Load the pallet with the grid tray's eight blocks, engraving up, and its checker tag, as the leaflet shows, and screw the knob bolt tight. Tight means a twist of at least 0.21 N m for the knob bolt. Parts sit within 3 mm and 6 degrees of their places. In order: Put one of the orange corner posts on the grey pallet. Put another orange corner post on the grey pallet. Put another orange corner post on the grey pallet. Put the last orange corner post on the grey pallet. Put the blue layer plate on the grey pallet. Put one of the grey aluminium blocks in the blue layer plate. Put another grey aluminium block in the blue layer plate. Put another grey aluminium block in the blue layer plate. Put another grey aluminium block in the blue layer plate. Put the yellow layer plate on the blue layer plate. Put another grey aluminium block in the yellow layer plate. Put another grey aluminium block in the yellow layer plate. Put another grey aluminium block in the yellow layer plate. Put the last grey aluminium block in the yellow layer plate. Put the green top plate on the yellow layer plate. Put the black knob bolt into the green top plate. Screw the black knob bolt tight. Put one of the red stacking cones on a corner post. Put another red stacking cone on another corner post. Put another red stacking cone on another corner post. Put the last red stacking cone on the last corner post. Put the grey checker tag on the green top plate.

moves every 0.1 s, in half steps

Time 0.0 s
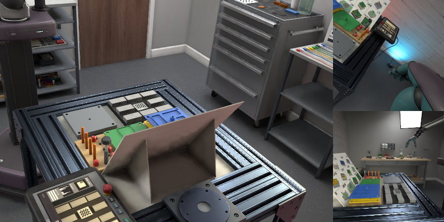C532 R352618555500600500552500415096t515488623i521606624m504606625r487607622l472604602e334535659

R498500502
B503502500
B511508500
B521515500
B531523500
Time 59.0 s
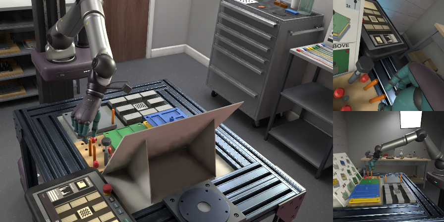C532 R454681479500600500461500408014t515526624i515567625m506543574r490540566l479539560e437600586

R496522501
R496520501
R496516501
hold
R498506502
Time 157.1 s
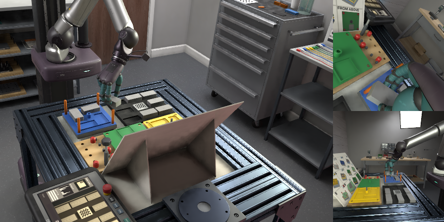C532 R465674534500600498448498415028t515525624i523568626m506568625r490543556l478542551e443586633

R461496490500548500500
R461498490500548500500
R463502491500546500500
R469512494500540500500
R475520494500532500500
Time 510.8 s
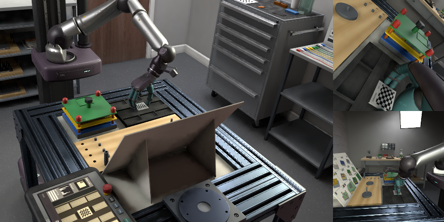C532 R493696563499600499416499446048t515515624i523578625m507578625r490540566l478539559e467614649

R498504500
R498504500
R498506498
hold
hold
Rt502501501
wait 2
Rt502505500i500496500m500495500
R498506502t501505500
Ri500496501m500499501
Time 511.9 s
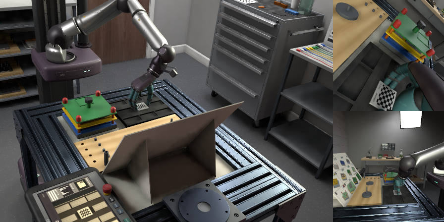C532 R493696563500600499416499446047t514515625i524577625m507577625r490540566l478539559e467613648

Ri500501501m500501500
Rt501506500
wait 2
Rt501504499i500497499m500497499
Rt502508499i500495499m500496499r500501498l501500498
Ri500495499r500500497
Rl501500497
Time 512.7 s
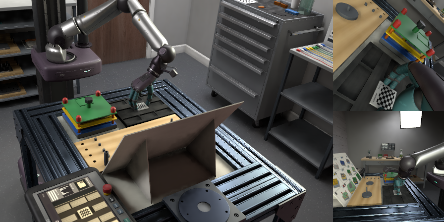C532 R493696563500600499416499446044t514518624i524577625m507577625r490540564l479539558e467614648

Rt501507499r500500497
Rm499497500r500500497l500500498
Rl500501498
R498506500500500502500
R498504502r500501498
R498504502499500504500
R498504502497500506500
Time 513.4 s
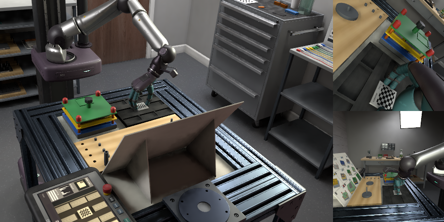C532 R493696563499600499416499446043t514519624i524576625m506577625r490541560l479540554e467614648

R498504502497500506500
R498502502497500506500
R498502502497500506500t501507499i500497500m500496499r500501499l500500499
R498502502497500506500
R498502502495500505500
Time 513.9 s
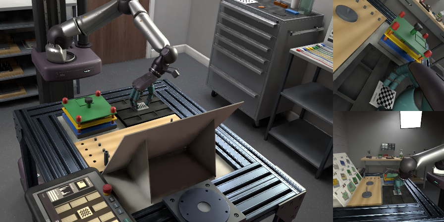C532 R494696563495600497416494446040t514520624i524573625m506575625r490542559l479540553e468615649

R498502502495502505500
R498502500497500506500
R498502500497500508500
Rt501506500i500498500
R498502500497500506500
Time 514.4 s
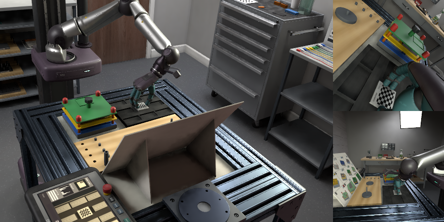C532 R494696563492600495416490446039t514520624i524573625m506575625r490542559l479540553e469617649

R496504501
Rt501507499m500495499
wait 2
Ri499497499
R496502501497500504500
Rt501509499i499496499r500501499l500501499
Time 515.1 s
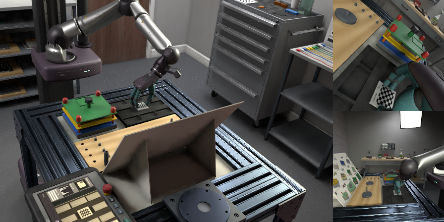C532 R494696563491599494416489446039t514521624i523573625m506575625r490542559l479540553e469618650

R496502501497500506500
R498502502497502506500t501510499m500495499r500501498l500501498
R498502502495502507500
hold
R498504502495500505500
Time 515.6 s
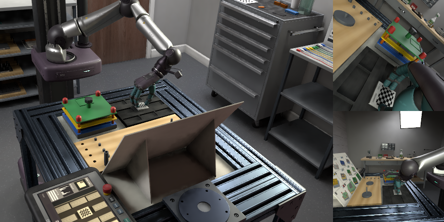C532 R494695563487599492416485447035t514524624i523572625m506574625r490543557l478541551e470619650

hold
hold
R496504501499500504500
hold
hold
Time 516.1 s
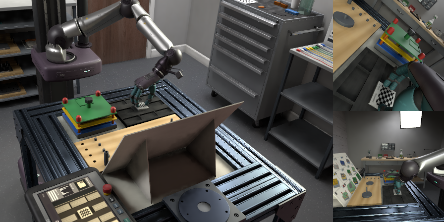C532 R494695563486599491417483448035t515524624i523572625m506574625r490543557l478541551e470620651

hold
R496504499
hold
R494506497
R492506497
R489506494
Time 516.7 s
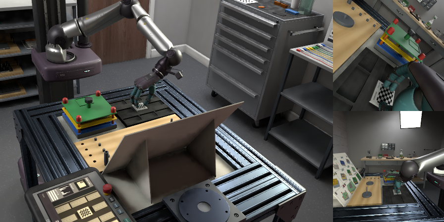C532 R493695563485598491417483448028t515528623i523570624m506572625r490543557l478541551e470621650

R487504494r499501499
R485502494
R485502494
R483502494
R483502492
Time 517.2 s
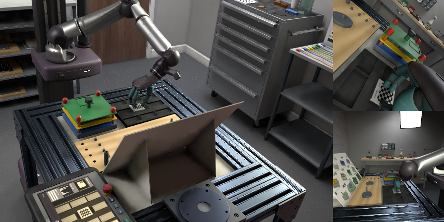C532 R491695561485598491417482447024t515531623i523569624m506570624r490543556l478542551e470620650

R483502492
R483502492
R483502494500500498500
R485502494
R487500494503500496500
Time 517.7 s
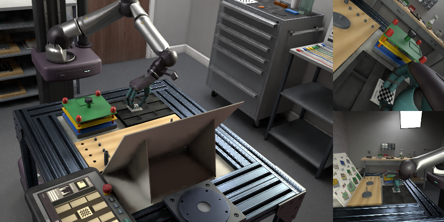C532 R489695560486599491417483447024t515531623i523569624m506570624r490543556l478542551e470619650

R488500496503500494500
R488500496505500493500
R490500497505500491500
R490500497505500491500
R490500497505500491500
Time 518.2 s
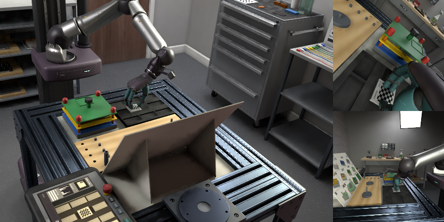C532 R487695559491599494416489447024t515530623i523569624m506570624r490543556l478542551e468616649

R492500497505500491500
R492502499505500493500
R494502499505500495500
hold
R496502499503500496500
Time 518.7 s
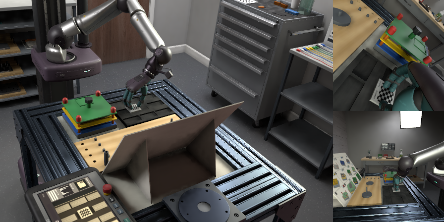C532 R487695559495600497416494447025t515530623i523568624m506570624r490543556l478542551e467613647

hold
hold
hold
R496496501
R496490501t500499500r500499501l500500501
R496488501t500495501i501503501m500502501r501497504l501498503
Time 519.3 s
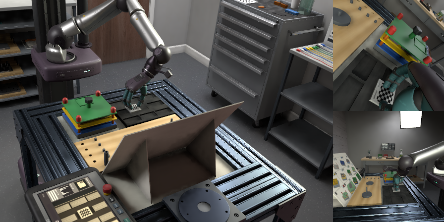C532 R487695559496600497416496447025t515530623i523569624m506570624r490543556l478542551e467612647

Rt500492501i501503501m500503501r500498505l501498507
Ri501503501r500498508
R498498502
Rt500498500r500499505l500500502
Rr500500502
Rt500493500i500506500m500506500l500500501
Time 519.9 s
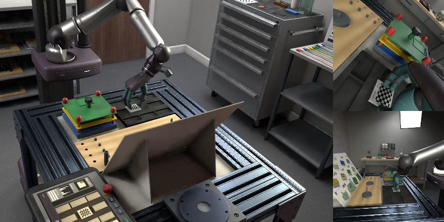C532 R487694559496600497416496447036t515522624i524572625m506573625r490540566l479539559e466612648

Rt500488500i500511500m500511500
R496498499
R494498499
R492498497502498498500
R493496495503498496500
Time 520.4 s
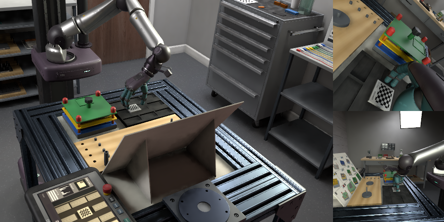C532 R486694559497600498416496446058t515510624i524583625m506583625r490540566l479539559e466612647

R493496495503498496500
hold
R494498497500498498500
hold
R496498499500500498500
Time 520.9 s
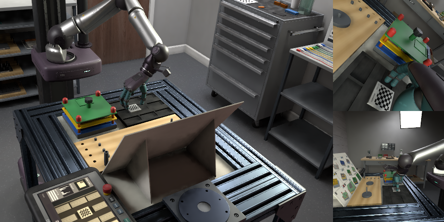C532 R486694558498600499416498445058t515510624i524583625m506583625r490540566l479539559e465610647

hold
hold
R496500501
R496502501
R496504501
R496506501
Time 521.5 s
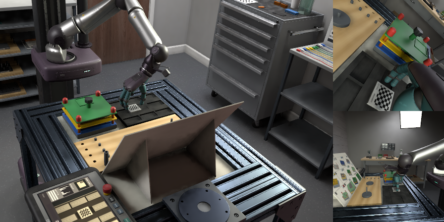C532 R485694558499600499416498445058t515510624i524583625m506583625r490540566l479539559e465610647

R496508499
R494508499
R496508499
R496506499
R498506500
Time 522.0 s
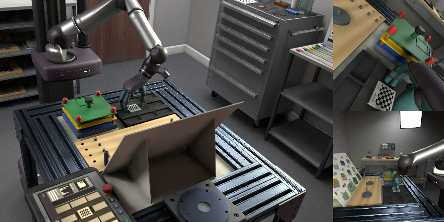C532 R485696558499600499416498445058t515510624i524583625m506583625r490540566l479539559e466611647

R498506500
hold
hold
R498500502
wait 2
Rt500506500i500495500m500495500
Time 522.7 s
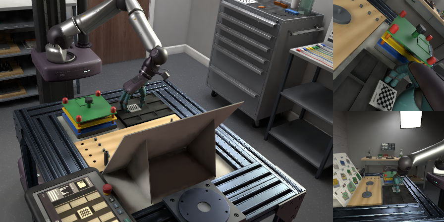C532 R485697558499600499416498445058t515510624i524583625m506583625r490540566l479539559e466611647

hold
Ri500495500
Rt500505500i500495500m500495500
Rt500504500i500495500m500495500
Rt500499500i500499500
Rt500503500i500499500m501500500
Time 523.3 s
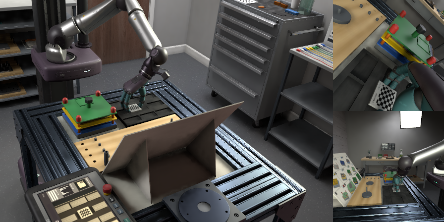C532 R485697558499600499416499445048t515514624i524576626m506576625r490540566l479539559e466611646

Rt500508499i499497499m500499499r500500498l500500499
Rt501513499i499495499m500497499r500500497l501500497
Rm500496499
Rt501513499i500494500m500494499r500500497
Rr500500497l500500498
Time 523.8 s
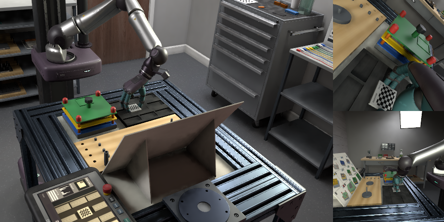C532 R485697558499600499416499445046t515515624i524576625m506577625r490540563l479539557e466611647

Rl500500498
R498500500r500500497l500500498
R498498500i499494499r500501497l500501498
hold
R498496500r500501497l500501498
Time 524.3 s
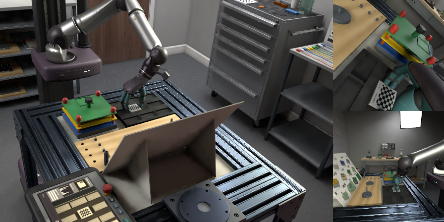C532 R485697558499600499416499445046t515515624i524576626m506576625r490541559l479540553e466611646

R498492500
R496488499
R496484499r500501499l500501499
R496484501
R498484502
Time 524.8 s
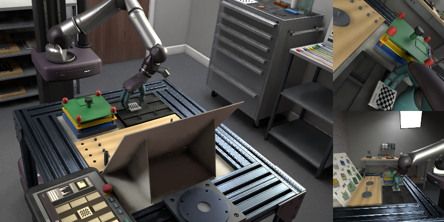C532 R485695558499600499416498445046t515515624i524576626m506576625r490542557l478542551e465610647

R498484502r500501499l500500499
R498486500
R498490500
R498494502
R498496502
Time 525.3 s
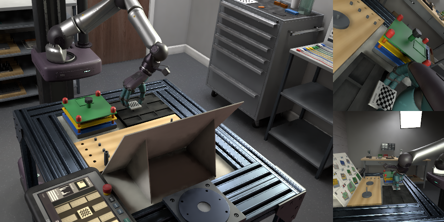C532 R485693558499600499416498445046t515515624i524576626m506576625r490542556l478542551e465609647

hold
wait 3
R498494502
R496492501
R496488501
R496488501
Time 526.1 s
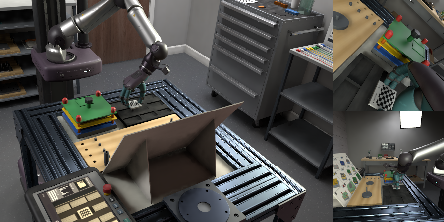C532 R485691558499600499416498445046t515515624i524576626m506576625r490542556l478542551e464609647

R496488501
R496488501
R496488501
R494488499
hold
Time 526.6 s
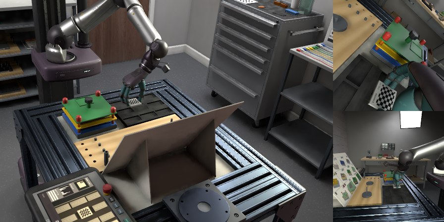C532 R484689558499600499416499445046t515515624i524576626m506576625r490542556l478542551e463608647

R496494499
hold
hold
R494494501
R492490501
R488480500
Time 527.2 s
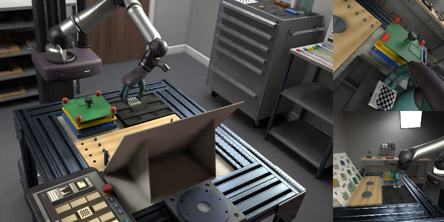C532 R484688558499600499416498445046t515515624i524576626m506576625r490542556l478542551e463607647

R486470502
R480460501
R475456503
R469456504
R463456503
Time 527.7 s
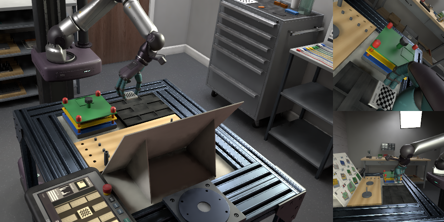C532 R480681558499600499416498445046t515515624i524576626m506576625r490542556l478542551e459602649

R457458502500500498500
R454462499
R448468497501502496500e472472510
R444474494
R441478492
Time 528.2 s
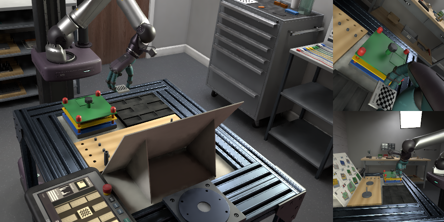C532 R470674558501600499416500446046t515515624i524576626m506576625r490542556l478542551e453596650

R441482490
R439488485
R438494481
R439496475
R437496475
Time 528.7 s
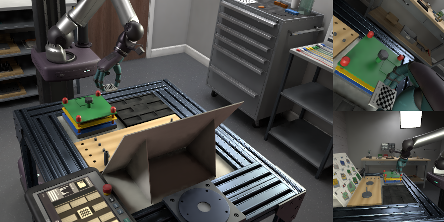C532 R459672554501600499416501446046t515516624i524576626m506576625r490542556l478542551e449592650

R437496475
R437496475
R441500475
R445500476
R449500477
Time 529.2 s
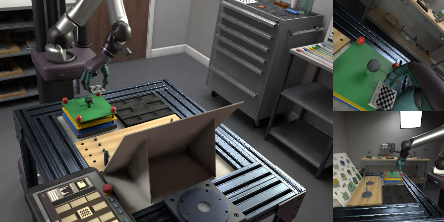C532 R447672549501600499416500446046t515516624i524576626m506576625r490542556l478542551e446589647

R455500475
R457504476
R461506478
R464510481
R470512482
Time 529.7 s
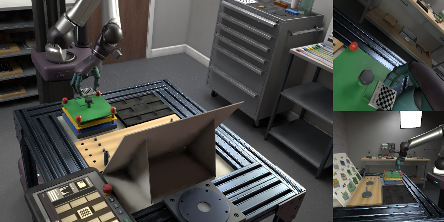C532 R440674544501600499416500446046t515516624i524576626m506576625r490542556l478542551e446588643

R476516484
R482518485500500498500
R487520490
R491518493
R495516495
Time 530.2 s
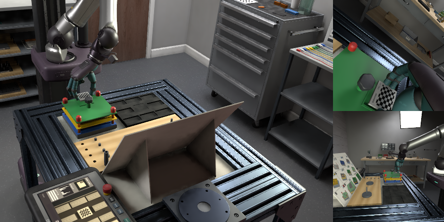C532 R437677542502600500416501446046t515516624i524576626m506576625r490542556l478542551e447589640

R496514497
R498510500
R500506500
Rt502512498i500494499m499495499r499501500
hold
